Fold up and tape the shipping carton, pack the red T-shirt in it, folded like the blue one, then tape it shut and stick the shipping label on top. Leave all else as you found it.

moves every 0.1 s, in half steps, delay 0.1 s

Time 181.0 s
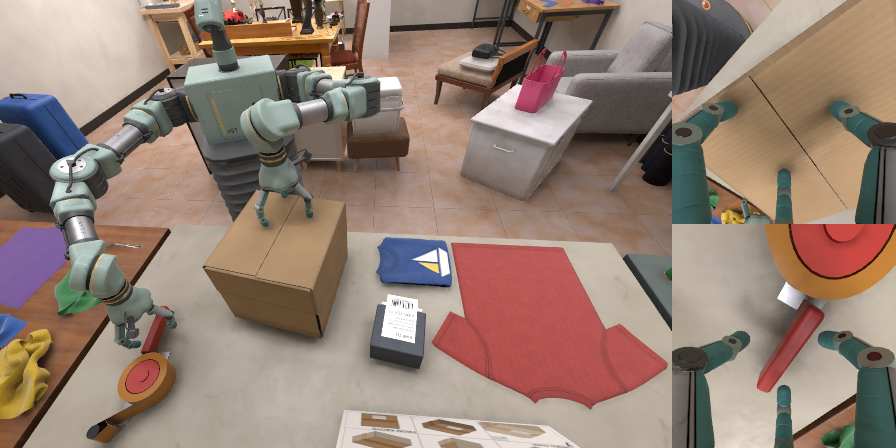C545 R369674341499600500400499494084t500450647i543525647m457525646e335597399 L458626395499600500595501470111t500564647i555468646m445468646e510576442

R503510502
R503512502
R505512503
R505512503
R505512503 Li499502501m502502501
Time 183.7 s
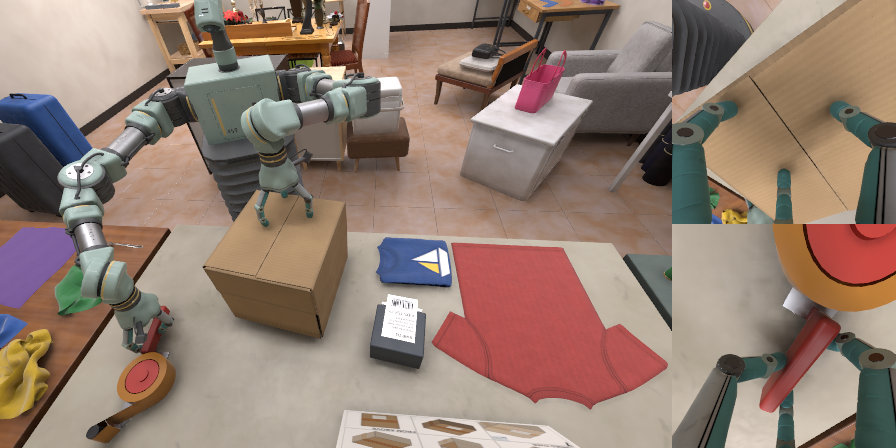C545 R370680341499600500400499494056t500496641i544529646m457530646e338601399 L459626395499600500595501470111t500563646i555468647m445468646e510576442

Rt500516492
Rt500515491i499494500m500492500
Li498503500
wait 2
R499498502
Lm503502500
hold
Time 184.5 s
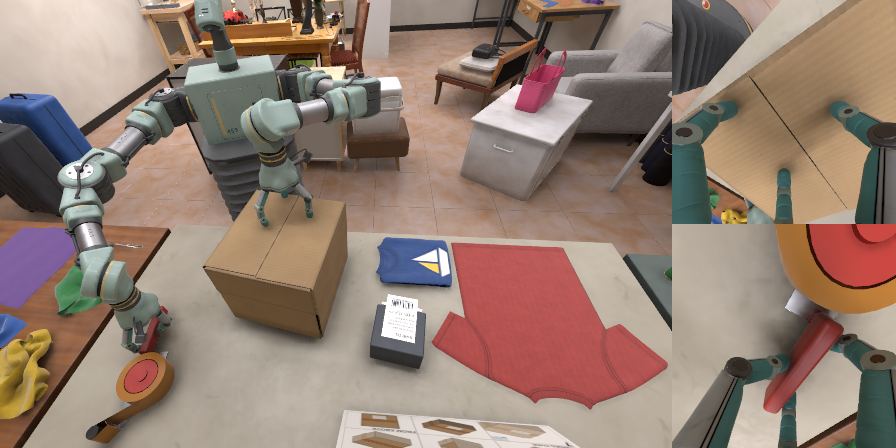C545 R370680341499600500400499493056t500500642i544532646m457533646e338601399 L458626395499600500595501470111t500563647i555468646m445468647e510576442

Lt500497500
hold
hold
Li497503501m503502501
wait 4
Rt500514489i489487501m510486501
Rt500517486
hold
Ri491489500m508487500
Ri492488500m507486500 Li497503501
Ri493488500
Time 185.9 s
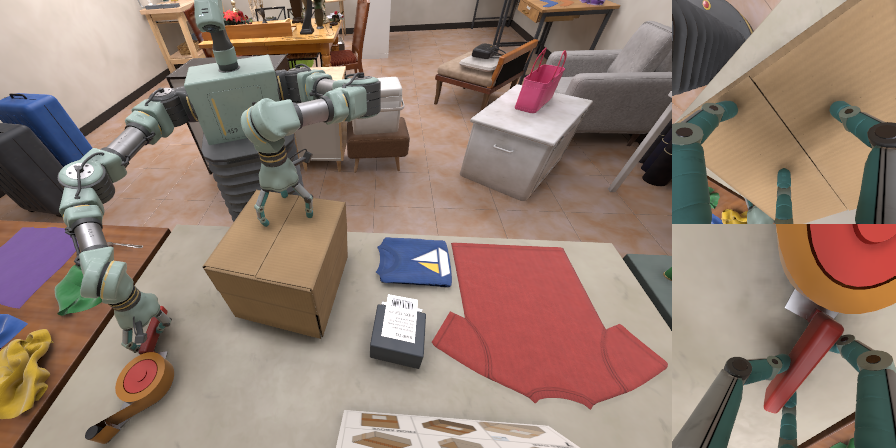C545 R370680341499600500400499494055t500500641i542531648m458533647e338601399 L459626395499600500595501470111t500563646i555468647m445468647e510576442

Rt500516487
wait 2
R501494503 Lt500497501
R501490503
R501482503
R501474503
R502466504
R503462502 Lm503501501
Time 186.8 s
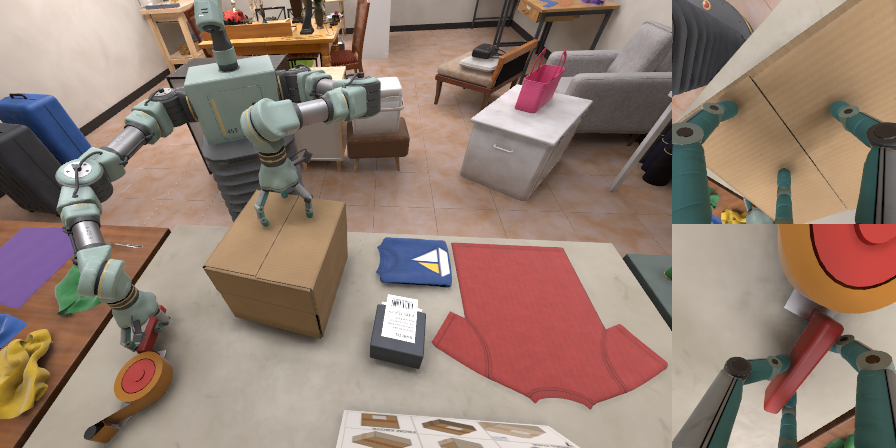C545 R370677341499600500400499494055t500500641i542531648m458533647e337599399 L458626395499600500595501470111t500563647i555468647m445468647e510576442

R503460502
R502460501 Lt500497500
R501458503 Li496503501
R501460503
R502462501
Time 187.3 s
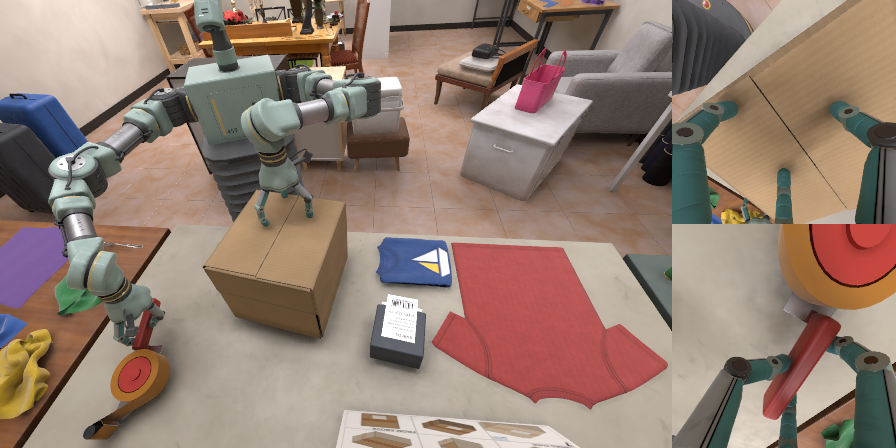C545 R370669341499600501400499494053t500500641i540532648m459532647e336594399 L459626395499600500596501470111t500563647i555468647m445468647e510576442

R502466501496500499500
R502472501
R501480503
R502486501
hold
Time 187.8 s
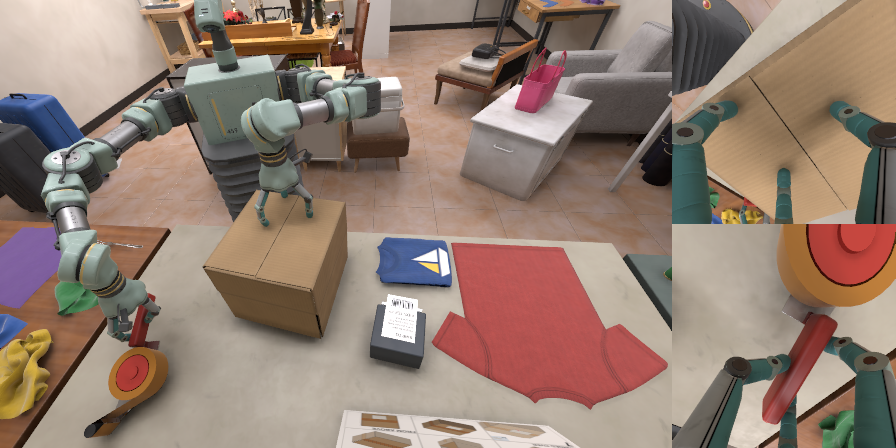C545 R370665341499600501400500494052t500500641i540532648m460532647e335591399 L458626395499600500596501470111t500563647i555468647m445468647e510576442

hold
hold
R501494503
Lm502501500
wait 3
Li495503501
R503494502
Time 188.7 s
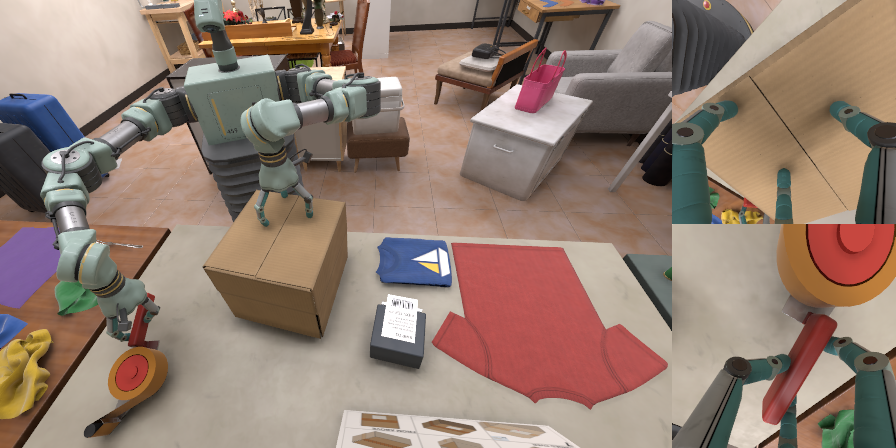C545 R370665341499600501400500494052t500500641i539532648m460532647e335591400 L459626395499600500595501470111t500563647i555468647m445468646e510576442

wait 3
R503496502 Lt500498501
R503500502
R502506501
R502508501 Li495503500m502501501
R502510501
R502510504497500501500
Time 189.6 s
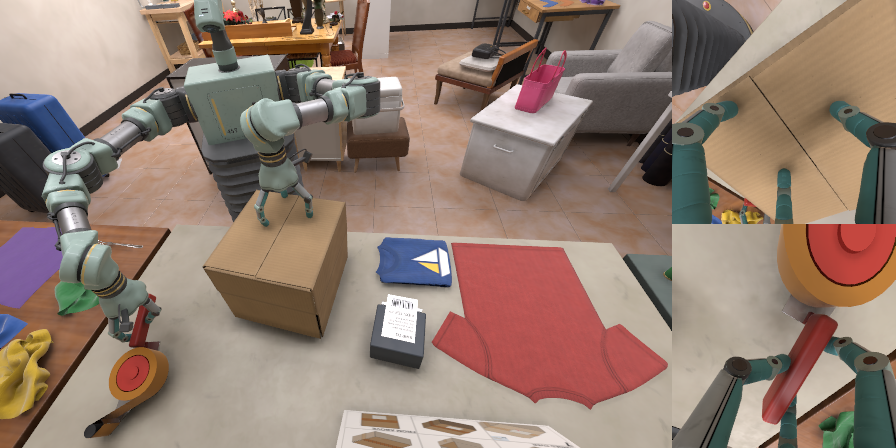C545 R370666341499600500400499494052t500500641i539532648m460532647e335592399 L458626395499600500595501470111t500563647i555468647m445469646e510576442

R502512504 Lt500498500
R501512503 Li497502501
R501512503 Li498502501
R501512503
R502512504 Lt500498500i498501501
